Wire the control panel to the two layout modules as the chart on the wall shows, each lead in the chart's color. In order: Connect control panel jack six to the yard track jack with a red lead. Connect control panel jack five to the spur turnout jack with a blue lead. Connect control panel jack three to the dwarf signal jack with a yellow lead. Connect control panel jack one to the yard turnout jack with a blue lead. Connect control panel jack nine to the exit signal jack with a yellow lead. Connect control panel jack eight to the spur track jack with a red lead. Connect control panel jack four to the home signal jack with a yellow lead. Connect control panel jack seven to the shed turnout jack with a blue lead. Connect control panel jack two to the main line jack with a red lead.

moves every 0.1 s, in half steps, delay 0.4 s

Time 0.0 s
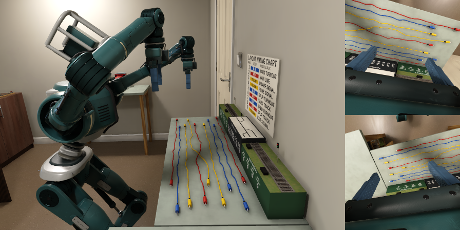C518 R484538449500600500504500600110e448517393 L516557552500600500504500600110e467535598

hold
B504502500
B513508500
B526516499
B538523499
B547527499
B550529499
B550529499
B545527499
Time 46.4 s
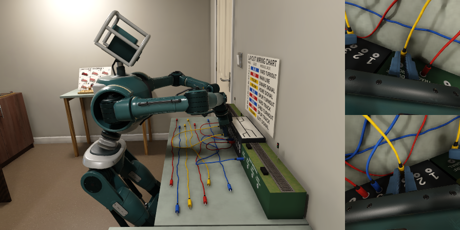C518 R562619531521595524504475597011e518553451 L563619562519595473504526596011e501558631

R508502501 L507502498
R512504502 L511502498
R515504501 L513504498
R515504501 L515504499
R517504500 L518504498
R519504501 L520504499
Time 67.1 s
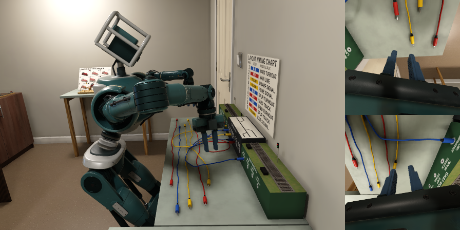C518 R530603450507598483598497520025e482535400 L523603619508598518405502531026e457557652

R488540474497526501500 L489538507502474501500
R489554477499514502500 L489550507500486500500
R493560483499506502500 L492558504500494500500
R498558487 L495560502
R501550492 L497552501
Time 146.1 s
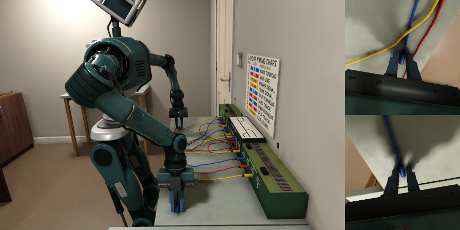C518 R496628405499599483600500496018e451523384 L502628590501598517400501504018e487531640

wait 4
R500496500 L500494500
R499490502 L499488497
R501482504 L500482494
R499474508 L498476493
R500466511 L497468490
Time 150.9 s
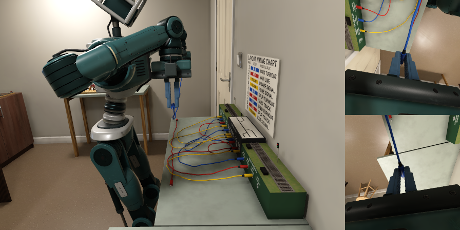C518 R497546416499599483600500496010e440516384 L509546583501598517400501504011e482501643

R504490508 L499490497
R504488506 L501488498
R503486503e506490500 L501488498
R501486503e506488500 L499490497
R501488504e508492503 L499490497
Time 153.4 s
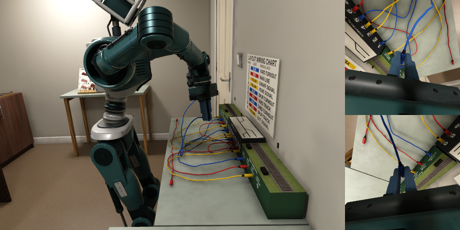C518 R530577460512598487571501571010e491495406 L535577547515599503436508576011e511511618

R520542450500462500500e471542468 L519544435495536496500
R515536442501462498500e462538465 L515536429497536497500
R507534434501464498500 L510530425497538497500
R503530433500462500500 L506528425497538497500
R507526434500462500500e455526471 L503526429497538497500
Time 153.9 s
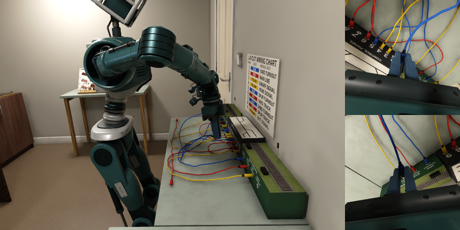C518 R538591451515599493541501591010e488507400 L542591532518598494466511594011e518519606

R509530433498466499500e463528478 L501530432497534497500
R510536427498478499500 L501540432497522497500
R513544424 L504548437498508499500
R515554435 L510554448
R519560454 L518558462
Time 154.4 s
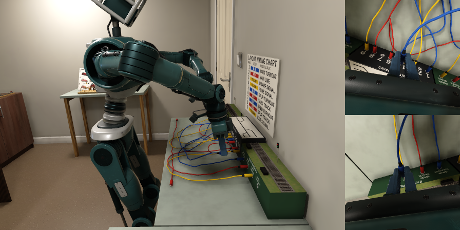C518 R540599433517598499508500600010e477513392 L544599512517598486501514599011e522525591

R528556476 L526556475
R534546493 L533548486
R539534499 L537534492
R540522500 L536522494
R536510500 L534512495
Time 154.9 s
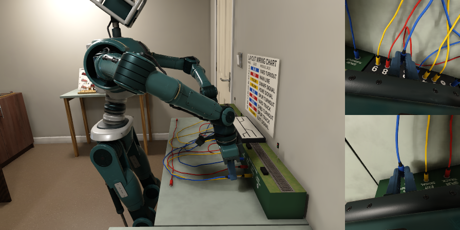C518 R545614419517599499504500600010e478519393 L548614500516598485504514599011e522535576

R527502501 L529506498
R519500501 L519502501
R511500500 L510500502
L504498499
R502500501
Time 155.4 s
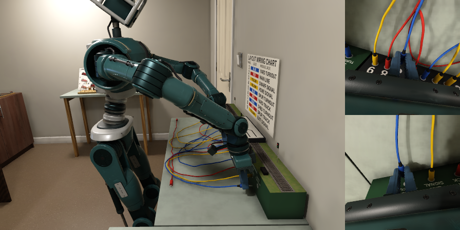C518 R554619419517598499504500600010e486523398 L557620498516598485504515599011e521539571

hold
hold
R503502499 L503500503
R507504498 L505500504
hold
hold
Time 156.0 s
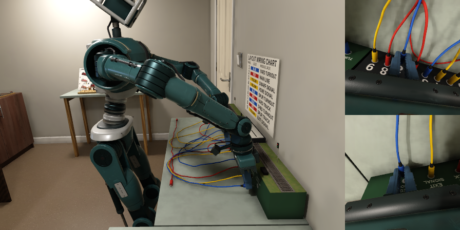C518 R556619419517598499504501600010e487523399 L558620498517597485504515599011e521539570

hold
hold
R503500499 L503500499
R504500499
R504500499 L503500499
R505500498 L504500499
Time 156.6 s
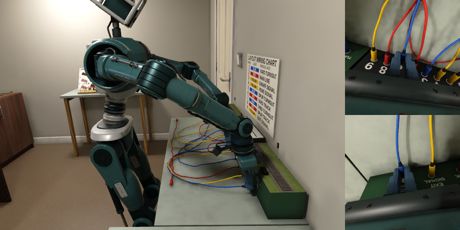C518 R557620418517598499504501600010e488524400 L559620499517597485504515599011e521539571

R507500498 L507500498
hold
R506500500 L504502499
hold
hold
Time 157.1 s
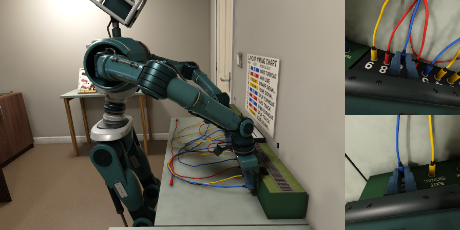C518 R558620418517599499504500600010e488524400 L560619498517597485504515599011e521539570

R503500499
R498500499
R496500499
R497500501
hold
R500500500
hold
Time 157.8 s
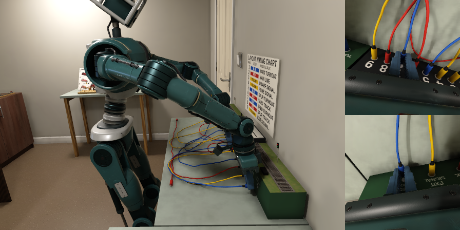C518 R557619418518598499504501600010e488524400 L560619498517597485504514599011e521539570

R500500500
hold
R502500501
R506500500
R509500499
R509500499
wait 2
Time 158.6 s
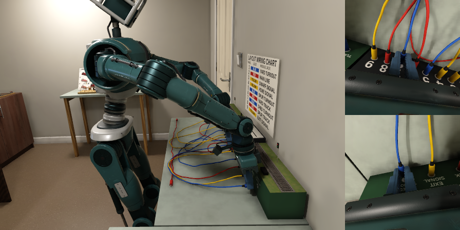C518 R558619419518598499504501600010e488524400 L560619498517597485504514599011e521539570

hold
R510500497 L506502500
R514500497 L511504500
R516500497 L515504499
R516500497 L513504500
R518500496 L515504499
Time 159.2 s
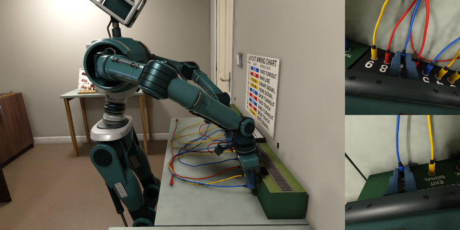C518 R559619418517599499504500600010e489524401 L560619498516597485504515599011e521539570

R520500497 L517504500
R522502497 L520506499
hold
R515502499
hold
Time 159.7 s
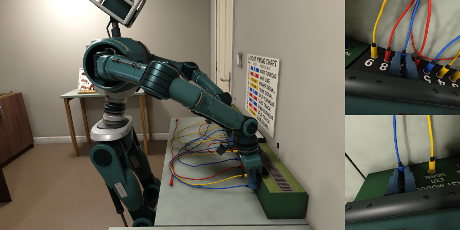C518 R560619418516599499504500600010e491525402 L562619498516598485504514599011e520539568

hold
R510502497 L506504500
R505500498 L502502501
R501500496 L497502501
R499500497 L495502502
hold
R499500497500500500500
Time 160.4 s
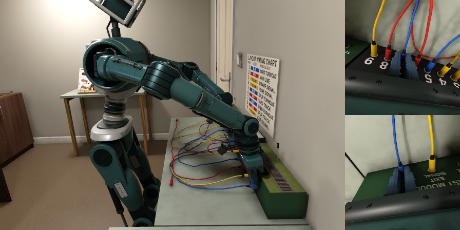C518 R561619418516599499504500600010e491525402 L562619498516598485504515599011e520539568

hold
hold
R499500497498500499515 L495502502502500501514
R499500497498500499509 L495502502502500501509
hold
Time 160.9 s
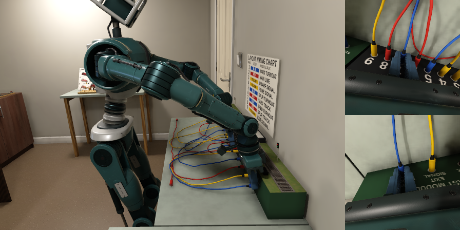C518 R561619418517599499504500600010e490525401 L562619498517597484504515599011e521539569

hold
hold
hold
R499492502 L497492501
R497484501 L496482505
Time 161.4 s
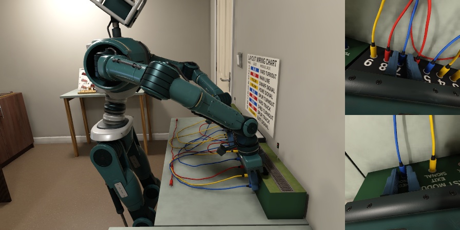C518 R561619418517598499504501600019e490525401 L562620499517597485504514599020e520539569

R491470501 L491470512
R482458502 L484460520
R471450504 L475450534
R464448506 L467448545
R457452512 L459452560
R451460516502502501500 L453458572499498502500
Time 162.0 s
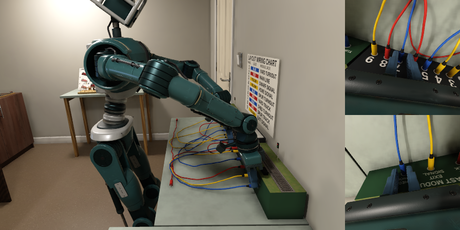C518 R559615418518598499504501600019e487521399 L560615500517597485504514599020e522535574

R451470518502514501500e466480483 L451468582501486503500
R453474519500528500500e471484485 L452474587503472503500
R453478517499532502500 L456478591503466503500
R451482516499532502500 L460482594503468503500
R451486516500532500500 L457488595503470503500
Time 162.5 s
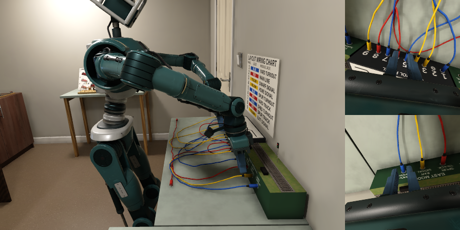C518 R548602421518598499506500600019e476515392 L550602515517597485503515599020e521526595

R453488517500530500504 L456490592503470503504
R451494516502528501500 L458494593503470503500
R453496517502526501500 L464494593503472503500
R453498519500526500500 L462496593503474503500
R455498518499528502500 L458500591503474503500
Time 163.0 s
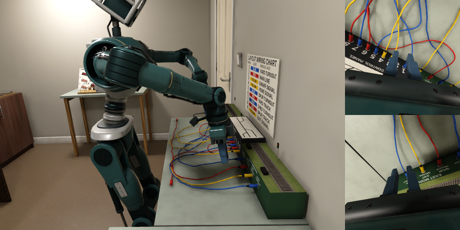C518 R535597426517598493535500594019e469514389 L538597540519598492474513596020e512521617

R455500518499528502500 L458502593501472503500
R456500516500528500503 L457502595501472503500
R456502516500528500500 L457504595503472503503
R455504518500528500500 L457506595503472503500
R453506517500530500497 L458510593504470501500
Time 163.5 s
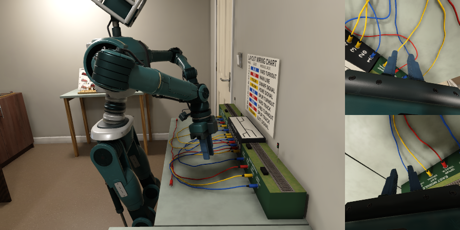C518 R523596430514598490557500582023e464516387 L527596565518598499450510586024e494521637

R456508516500530500500 L456512591504468501500
R457512514502534501500 L459514589503466503500
R457516514502536501500 L461514584503466503500
R458520515499536502500 L465516579503464503500
R463520514499536502500 L472518573503464503503e438502507
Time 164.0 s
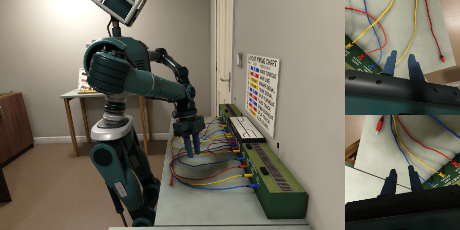C518 R510597435511598486577500564023e461517386 L516598590516599505428508569027e468520650

R470520512500536500500e514506503 L476520561503464503500e454504504
R473522509500536500504 L476520553503464503497e466502500
R480522510500536500500 L480520544504464501500e480498501
R480526508500536500497e511506506 L483522536504464501500e489502500
R483528505500536500500 L485524529503464503500
